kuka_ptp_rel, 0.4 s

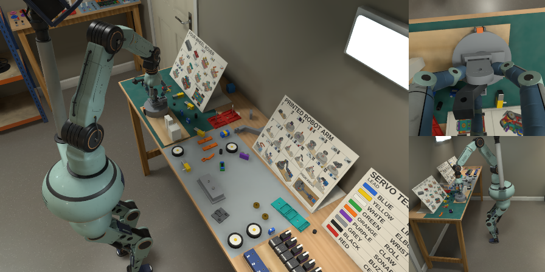R joints -35 23 105 -3 46 -18, 373 284 967, -2 4 -100, 57 82 2, 48, tips 0 -23 146, 27 15 148, -36 21 147. Torso joints 278. Base. Camera -51 -1036 2008, 34 63 -70, 88 -48 -1

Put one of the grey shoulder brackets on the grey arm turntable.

PTP_REL {A1 0.17, A2 0.77, A3 0.04, A4 0.01, A5 -0.81, A6 -0.14}
GRIP(32.9)
